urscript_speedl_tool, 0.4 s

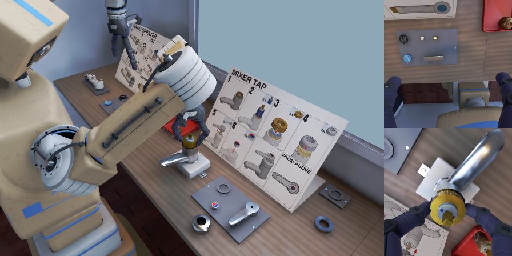R -5 566 661, 0 100 0, -96 0 29, 39, tips 0 -28 145, 0 27 146. L -247 407 929, 0 100 0, 64 0 -77, 126, tips 0 75 146, 0 -74 147. Base. Camera 677, 0 62 79, 100 0 0

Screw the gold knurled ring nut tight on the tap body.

speedl(in_tool([0.000, 0.000, 0.002, -0.01, -0.01, 0.84]), a=5) # right
rq_move(207) # right
set_thumb([0.000, 0.000, 0.000]) # right
set_index([0.000, 0.000, 0.000]) # right
speedl(in_tool([0.000, 0.000, 0.000, 0.00, 0.00, 0.00]), a=5) # left
rq_move(0) # left
set_thumb([0.000, 0.000, 0.000]) # left
set_index([0.000, 0.000, 0.000]) # left
set_base([0.000, 0.000, 0.000])
